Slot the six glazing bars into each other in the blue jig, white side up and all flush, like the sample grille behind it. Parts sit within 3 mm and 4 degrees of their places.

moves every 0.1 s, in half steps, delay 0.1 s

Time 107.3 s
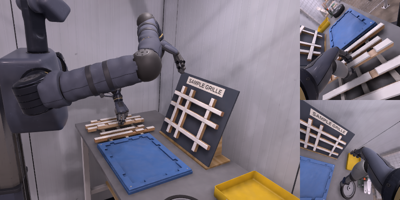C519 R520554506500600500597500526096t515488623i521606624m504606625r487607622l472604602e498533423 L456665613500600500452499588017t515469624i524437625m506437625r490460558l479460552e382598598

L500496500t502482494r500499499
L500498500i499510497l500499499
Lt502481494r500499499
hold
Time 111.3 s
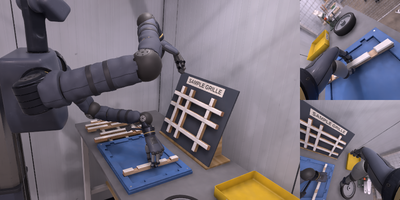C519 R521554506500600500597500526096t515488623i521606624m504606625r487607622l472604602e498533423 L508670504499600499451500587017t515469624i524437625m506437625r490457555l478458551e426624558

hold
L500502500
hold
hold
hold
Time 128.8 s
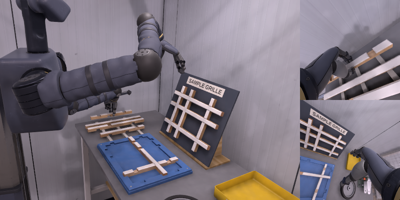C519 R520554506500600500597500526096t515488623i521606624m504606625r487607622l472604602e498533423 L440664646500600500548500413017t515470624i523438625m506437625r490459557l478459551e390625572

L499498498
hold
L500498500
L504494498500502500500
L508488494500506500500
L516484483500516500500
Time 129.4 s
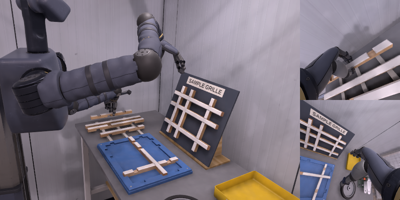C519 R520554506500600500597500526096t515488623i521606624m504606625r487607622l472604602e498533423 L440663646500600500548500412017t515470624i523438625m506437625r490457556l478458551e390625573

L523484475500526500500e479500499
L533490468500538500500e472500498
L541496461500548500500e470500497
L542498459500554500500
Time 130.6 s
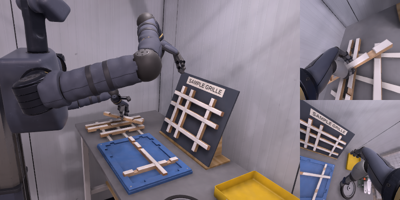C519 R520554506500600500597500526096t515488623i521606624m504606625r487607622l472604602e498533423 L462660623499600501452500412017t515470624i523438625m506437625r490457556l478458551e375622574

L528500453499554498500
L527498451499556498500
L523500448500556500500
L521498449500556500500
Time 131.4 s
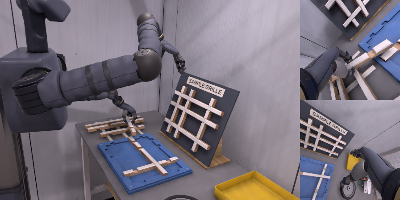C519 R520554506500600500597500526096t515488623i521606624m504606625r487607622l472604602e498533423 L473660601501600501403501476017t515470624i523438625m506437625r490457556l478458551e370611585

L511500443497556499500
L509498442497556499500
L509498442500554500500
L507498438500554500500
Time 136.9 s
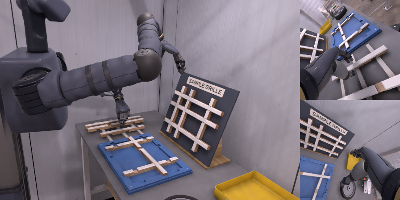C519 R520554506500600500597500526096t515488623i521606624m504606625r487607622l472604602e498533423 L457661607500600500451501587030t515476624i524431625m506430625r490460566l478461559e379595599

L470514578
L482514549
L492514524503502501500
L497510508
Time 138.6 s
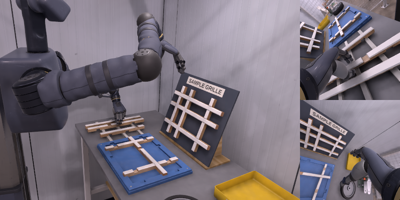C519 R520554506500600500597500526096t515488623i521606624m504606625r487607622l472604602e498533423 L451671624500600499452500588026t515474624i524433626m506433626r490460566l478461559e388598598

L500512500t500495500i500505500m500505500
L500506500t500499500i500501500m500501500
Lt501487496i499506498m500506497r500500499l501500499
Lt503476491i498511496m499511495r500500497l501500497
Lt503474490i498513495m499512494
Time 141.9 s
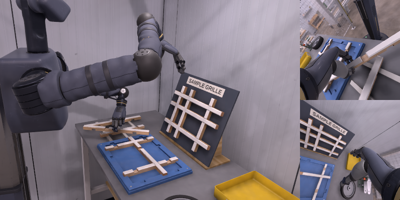C519 R520554506500600500597500526096t515488623i521606624m504606625r487607622l472604602e498533423 L456660576499600500516500599017t515469624i524437625m506437625r490457556l478458551e387601596

L525500398498544501500t501482494i499509497m499508497
L527500399498546501500
L530498400500546500500e580524464
L533498401500546500500e591504472
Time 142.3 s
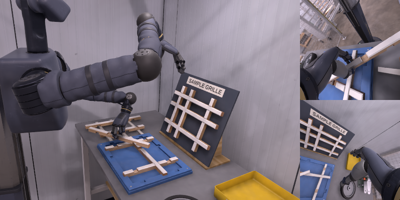C519 R520554506500600500597500526096t515488623i521606624m504606625r487607622l472604602e498533423 L461660554500600500548500588017t515469624i524438625m506437625r490457556l478458551e401609589

L534500402500546500500e597494469
L537504405498544501500e598492459
L536506408498542501500e596490451
L533510419500534500500e584490453
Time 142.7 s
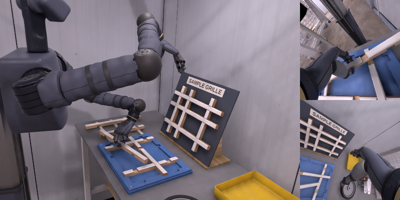C519 R520554506500600500597500526096t515488623i521606624m504606625r487607622l472604602e498533423 L468661533499600500575500566017t514469624i524438625m506437625r490457556l478458551e421609582

L527512433499526498500e562496453
L517512458499516498500
L507510479500510500500
L501510493
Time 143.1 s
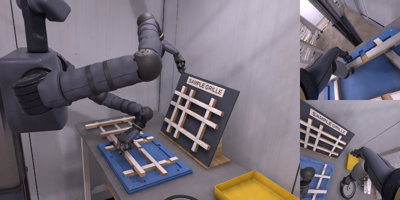C519 R521554506500600500597500526096t515488623i521606624m504606625r487607622l472604602e498533423 L474663519500600500587500550017t514469624i524438625m506437625r490457556l478458551e435608572

L501506497
L500504500
hold
hold
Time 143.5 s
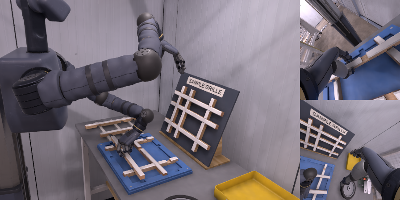C519 R520554506500600500597500526096t515488623i521606624m504606625r487607622l472604602e498533423 L475665518499600501588500548017t514469624i524438625m506437625r490457556l478458551e436609570

hold
Lt503482494i498509497
hold
L500500500
L500506500497498499500
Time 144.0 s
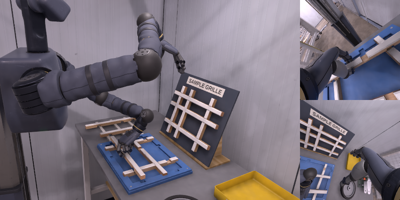C519 R520554506500600500597500526096t515488623i521606624m504606625r487607622l472604602e498533423 L475665518499600500588500548017t515469624i523437625m506437625r490457556l478458551e436609570

L501510502497496499500
L499512503498496501500
L500514500
L499516498
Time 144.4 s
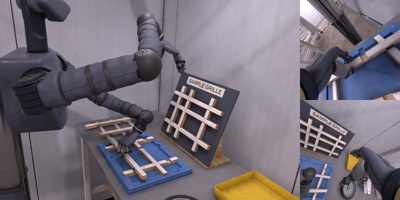C519 R520554506500600500597500526096t515488623i521606624m504606625r487607622l472604602e498533423 L475667519499600499587501550017t515469624i523437625m506437625r490457556l478458551e435610571

L500516500
L500514500
L500510500500498500500
L500506500
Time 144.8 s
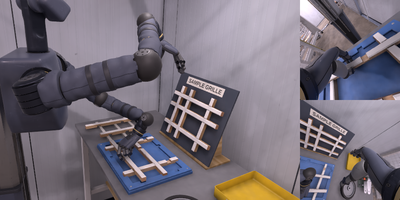C519 R520554506500600500597500526096t515488623i521606624m504606625r487607622l472604602e498533423 L475670518499600499587501550017t515469624i523437625m506437625r490457556l478458551e435611570

Lt502481494i499510497m500510496
hold
hold
hold
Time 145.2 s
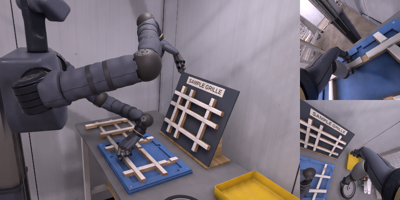C519 R520554506500600500597500526096t515488623i521606624m504606625r487607622l472604602e498533423 L475671518499600499586501551017t515469624i524437625m506437625r490457556l478458551e434611569

L500502500t502485496i499508498m500507498
L500504500t501495499i500503499m500502499
L500504500t500501500i500499500m500499500
Lt500502500i500498500m500498500
Lt500503500i500497500m500497500
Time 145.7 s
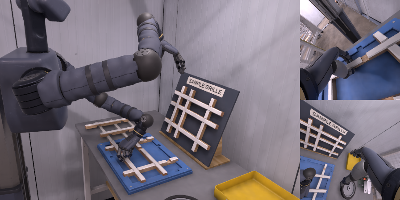C519 R520554506500600500597500526096t515488623i521606624m504606625r487607622l472604602e498533423 L475672518499600499586501551019t515470624i524437625m506436626r490457556l478458551e434611569

L500498500t500504500i500496500m500496500
L500492500t500504500i500496500m500496500r500502504l500501504
L500484500r500501503l500501503
L500472500r500502507l501502506
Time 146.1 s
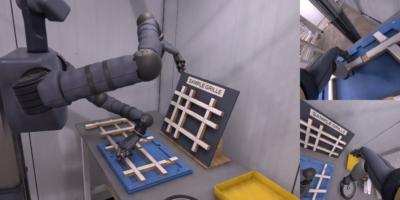C519 R520554506500600500597500526096t515488623i521606624m504606625r487607622l472604602e498533423 L475671518499600499586501551027t514474624i524432625m506432626r490457557l478459551e434611569

L498464501r500500504l500500503
L498466505500498500500r500500504l500500503
L497474513500494500500r500500502l500500502
L494476532500486500500r500500502
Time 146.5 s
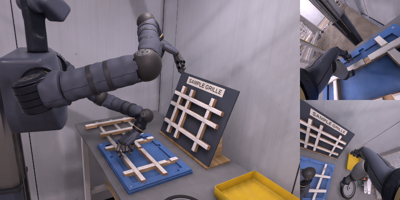C519 R520554506500600500597500526096t515488623i521606624m504606625r487607622l472604602e498533423 L475665519499600499586501551030t514475624i524431625m506431626r490459563l478460557e434609572

L491478554500476500500
L488486573500464500500r500501501l500500501
L484494584500456500500r500501501
L485498590500452500500
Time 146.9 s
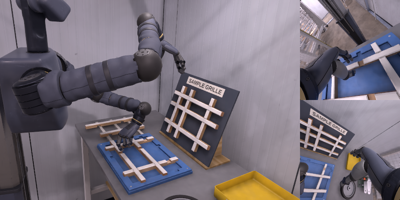C519 R520554506500600500597500526096t515488623i521606624m504606625r487607622l472604602e498533423 L473661529500600499576501565030t514475624i524431625m506430626r490459565l478460558e427607580

L485500590500450500500r500500501l501501501
L485502590500450500500
L485502590500450500500
L485500590500450500500
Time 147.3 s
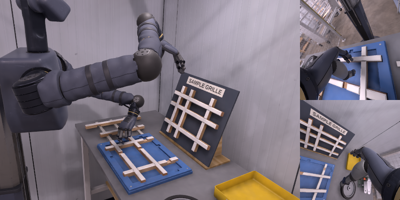C519 R520554506500600500597500526096t515488623i521606624m504606625r487607622l472604602e498533423 L470660549500600499547501588030t514475624i524431625m506430626r490460566l479461560e411603591

L482500589500448500500
L482500589500450500500e440462532
L485500590500450500500e445460528
L487500589500450500500
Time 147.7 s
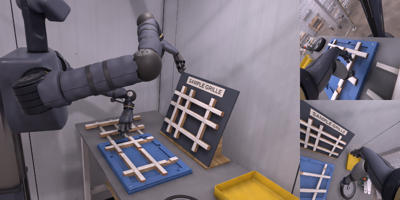C519 R520554506500600500597500526096t515488623i521606624m504606625r487607622l472604602e498533423 L466661568500600499511501599030t514475624i524431625m506430626r490460566l479461560e397596599

L485500590501450502500
L485504590503450501500
L486508588502452499500
L487514576500462500500
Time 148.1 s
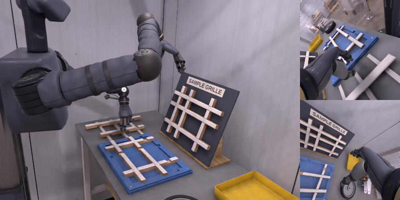C519 R520554506500600500597500526096t515488623i521606624m504606625r487607622l472604602e498533423 L463661587500600499474500597030t514475624i524431625m506430626r490460566l479461560e387589603

L489516562500470500500
L493514539502482499500
L497512521502490499500
L499510507
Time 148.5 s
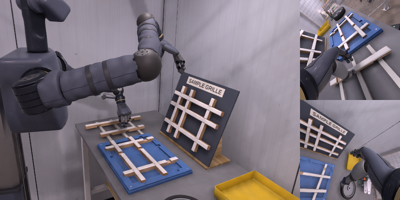C519 R520554506500600500597500526096t515488623i521606624m504606625r487607622l472604602e498533423 L461664601500600499453501588030t514475624i524431625m506430626r490460566l479461560e383587603

L498508501
L499504498
hold
hold
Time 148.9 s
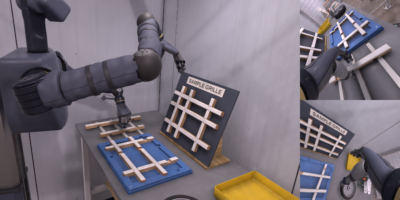C519 R520554506500600500597500526096t515488623i521606624m504606625r487607622l472604602e498533423 L461665602500600500451500587030t514475624i524431625m506430626r490460566l479461560e383587603

L500508500
L499518498501502502500
L499526498
L499526498t501496500i500505500m500505500
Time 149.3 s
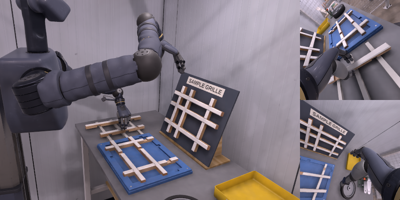C519 R520554506500600500597500526096t515488623i521606624m504606625r487607622l472604602e498533423 L461668602500600500452500588030t514475624i524431625m506430626r490460566l479461560e384589602

L499524498t501495500m500506500
L500518500i500506500m500506500
L500512500t500496500i500505500m500505500
L500506500t500501500i500501500m500501500
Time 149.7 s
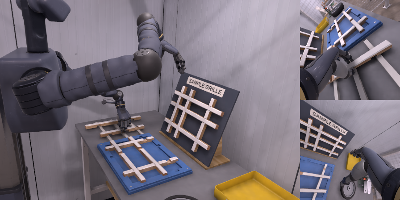C519 R520554506500600500597500526096t515488623i521606624m504606625r487607622l472604602e498533423 L461673602500600500452500588020t515471624i524436626m506436626r490460566l479461560e385592601

Lt501488497i499505498m500506497r500500499l500500499
Lt502477492i498510496m499510495r500500497l500500497
Lt503474490i498512495m499512494l501500497
Lt503476491i498511496m499511495r500500497
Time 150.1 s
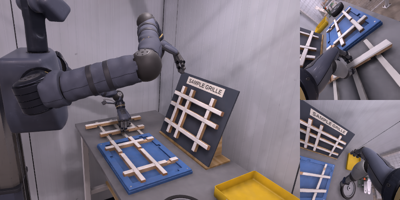C519 R520554506500600500597500526096t515488623i521606624m504606625r487607622l472604602e498533423 L461673602500600500452500588017t515470624i524438625m506438625r490460564l479461558e386592601

Li498512496m499512495r500500497l501499497
L499496498t502477492
L499492498t502478492r500500497l500500498
L500484500t502479493i498512497m500511496r500500497l500500498
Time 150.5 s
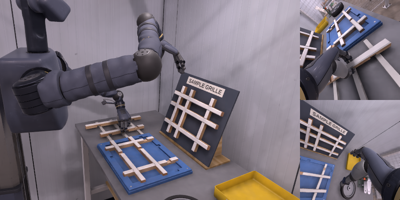C519 R520554506500600500597500526096t515488623i521606624m504606625r487607622l472604602e498533423 L461673602500600500452500588017t515469624i524438625m505438625r490460561l479460555e385592601

L500474500t502480493i498511497m500510496l500500498
L500466500t502481494i499510497r500499497l500499498
L500464500t501483494m500509496e492474511
L500468500t501484495i499509497m500508497l500499499e494474510
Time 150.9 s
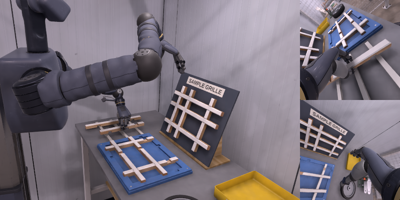C519 R520554506500600500597500526096t515488623i521606624m504606625r487607622l472604602e498533423 L461667602500600500452500588017t515469624i524438625m506438625r490459558l479460552e384589602

L499480498t501485496i498508498r499499499l500499499
L500490500
Li499507498m500507497r499499499
Lt501485495r500498499
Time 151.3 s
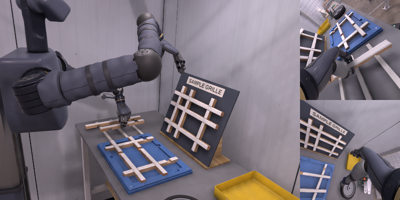C519 R520554506500600500597500526096t515488623i521606624m504606625r487607622l472604602e498533423 L461664602500600500452500588017t515470624i523438626m506438625r490458556l478459551e383586604

Lt501487496
Li499506498m500506498
L501498497
L503494492t501486496
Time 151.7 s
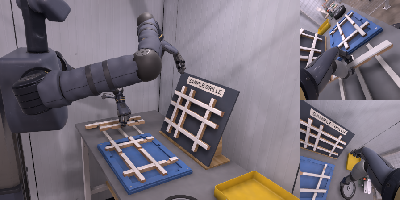C519 R520554506500600500597500526096t515488623i521606624m504606625r487607622l472604602e498533423 L461664602500600500452500588017t515470624i524438626m507438626r490457556l478459551e383586604

L505488484m499507497
L513484464i499507498
L524484441
L533488419
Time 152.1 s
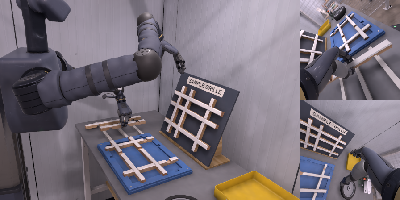C519 R520554506500600500597500526096t515488623i521606624m504606625r487607622l472604602e498533423 L463661596499600500452500588017t515470624i524438626m506438626r490457556l478459551e383585604

L539494404499498498500t501485496
L542498396
L542500396497500499500
L543498398
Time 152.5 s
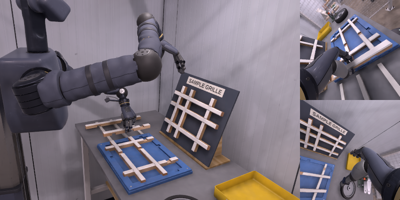C519 R520554506500600500597500526096t515488623i521606624m504606625r487607622l472604602e498533423 L471660576500600500451500587017t515470624i524438626m506438626r490457556l478459551e386589602

L540500397
L541502399t501487496e546534479
L540506402
L536510412
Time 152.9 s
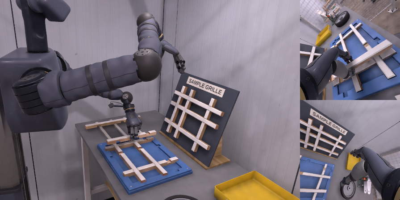C519 R520554506500600500597500526096t515488623i521606624m504606625r487607622l472604602e498533423 L480661554500600499452501587017t515470624i524438626m506438626r490457556l478459551e395597598

L528514427
L517514453
L508512476
L503510492499498498500t502486496
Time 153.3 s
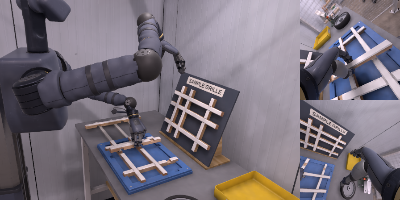C519 R521554506500600500597500526096t515488623i521606624m504606625r487607622l472604602e498533423 L486664541500600499452501588017t515470624i524438626m506438625r490457556l478459551e403604593

L499508498
hold
L500500500
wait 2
L500506500
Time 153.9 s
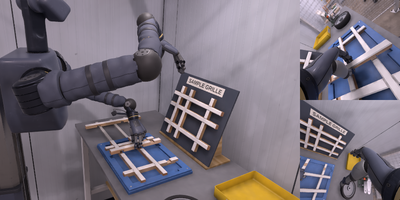C519 R520554506500600500597500526096t515488623i521606624m504606625r487607622l472604602e498533423 L486665540501600499451501587017t515470624i524438626m506438625r490457556l478459551e404605592

L501512502500502500500
L501516502
L500518500
L500518500
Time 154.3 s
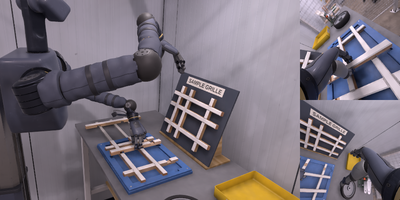C519 R520554506500600500597500526096t515488623i521606624m504606625r487607622l472604602e498533423 L486667541501600499452502587017t515470624i524438626m506438625r490457556l478459551e404606591

L500516500
L499514498
L499512498
hold
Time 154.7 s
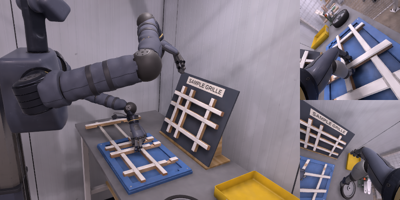C519 R520554506500600500597500526096t515488623i521606624m504606625r487607622l472604602e498533423 L486671541500600499452501587017t515470624i524438626m506438625r490457556l478459551e404607590

L500502500
hold
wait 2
L500502500t500493498i499503499m500503499
L500504500t501500500i500501500m500501500
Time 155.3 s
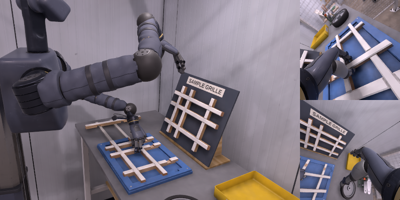C519 R520554506500600500597500526096t515488623i521606624m504606625r487607622l472604602e498533423 L486672541501600499452501587017t515470624i524438626m506438625r490457556l478459551e404608590

Lt500502500i500498500m500498500
Lt500502500i500497500m500497500
Lt500503500i500496500m500496500
L500498500t500504500i500494500m500494500r500501502l500501501
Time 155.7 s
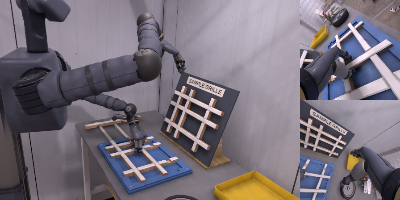C519 R520554506500600500597500526096t515488623i521606624m504606625r487607622l472604602e498533423 L486673541501600499452501587022t515473624i524436626m506435626r490457556l478459551e404608589

L500492500t500503500m500496500r500504503l501503503
L500484500t500501500r500501505l500502505
L500472500r500501503
L498462501r500499505l500500502
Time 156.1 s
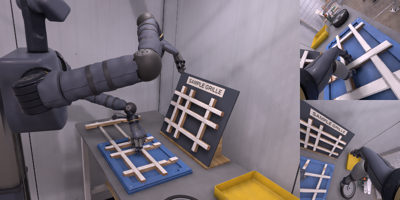C519 R520554506500600500597500526096t515488623i521606624m504606625r487607622l472604602e498533423 L486670541501600499452501588030t515476624i524430626m506431626r490459560l478461555e404607590

L496466506l501500502
L493472517i500501500
L482474540r500500502l501500502
L469474567l500500502
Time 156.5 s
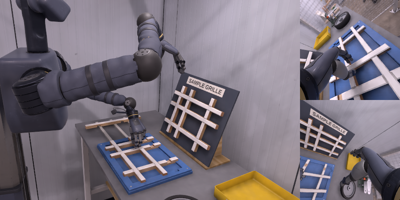C519 R520554506500600500597500526096t515488623i521606624m504606625r487607622l472604602e498533423 L485663543501600499452501588030t515476624i524431626m506431626r490459564l479461557e403604593

L457484593
L452494609r500501501
L450500615501500502500l500500501
L449500617
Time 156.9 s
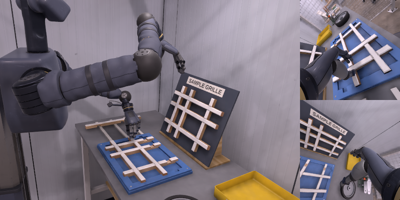C519 R520554506500600500597500526096t515488623i521606624m504606625r487607622l472604602e498533423 L476660564501600499451501587030t515476624i524431626m506431626r490459566l479461559e393596599

L449500617
L448500616
L448500616e473460513
L449500617
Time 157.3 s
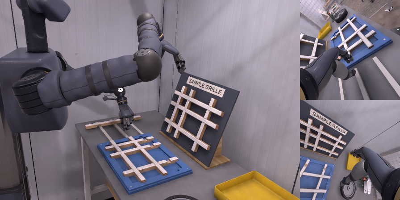C519 R520554506500600500597500526096t515488623i521606624m504606625r487607622l472604602e498533423 L465660589500600499451501587030t515476624i524431626m506431626r490460566l478461560e383587603

L451500616
L450500615
L450504615503502501500
L449510613
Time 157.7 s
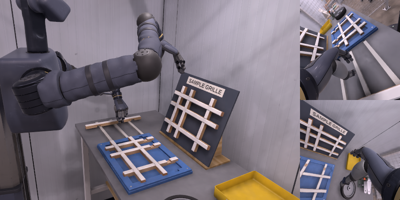C519 R520554506500600500597500526096t515488623i521606624m504606625r487607622l472604602e498533423 L454660614500600499452501587030t515476624i524431626m506431626r490460566l478461560e381582605

L456512599
L464514581
L479516551
L488516526
